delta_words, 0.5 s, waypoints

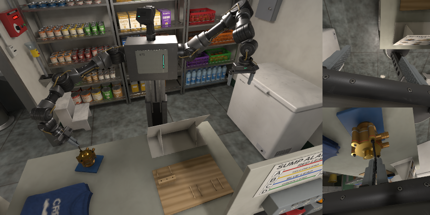R -566 846 694, 60 80 -8, 12 0 99, 5. L 443 540 880, 0 100 0, -100 0 -2, 110. Base. Camera 1023, -2 63 78, 100 4 0

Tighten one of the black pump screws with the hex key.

R right 1 down 2 away 1 cw 14 close 5 L right 0 B500500500
